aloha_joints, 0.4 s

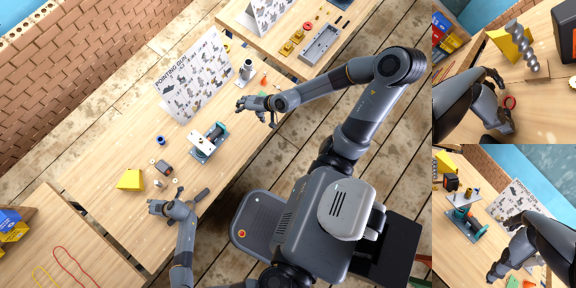R joints 4 147 -45 144 -18 -11 145, 391 -319 257, 0 0 -100, 100 0 0, 96, tips 17 -13 122, 29 106 123, 6 107 125, -18 107 121. L joints 55 52 -96 95 20 -59 112, 584 190 21, 0 0 -100, -93 -36 0, 27, tips 17 -17 107, 27 -76 109, 6 -44 75, -13 -40 67. Torso joints 689. Base. Camera 316 149 1302, 13 -26 -96, -89 -46 0
[0.956, 0.902, -1.678, 1.658, 0.349, -1.027, 1.955, 0.28, 0.017, -0.017, 0.107, 0.027, -0.076, 0.109, 0.006, -0.044, 0.075, -0.013, -0.040, 0.067, 0.062, 2.559, -0.781, 2.513, -0.314, -0.188, 2.532, 1.00, 0.017, -0.013, 0.122, 0.029, 0.106, 0.123, 0.006, 0.107, 0.125, -0.018, 0.107, 0.121, 0.689, 0.000, 0.000, 0.000]

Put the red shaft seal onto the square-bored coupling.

[0.917, 0.871, -1.680, 1.595, 0.309, -0.988, 1.976, 0.28, 0.017, -0.016, 0.107, 0.026, -0.076, 0.109, 0.006, -0.044, 0.075, -0.013, -0.040, 0.066, 0.062, 2.559, -0.781, 2.513, -0.314, -0.188, 2.532, 1.00, 0.017, -0.013, 0.122, 0.029, 0.106, 0.124, 0.006, 0.107, 0.125, -0.018, 0.107, 0.121, 0.689, 0.000, 0.000, 0.000]
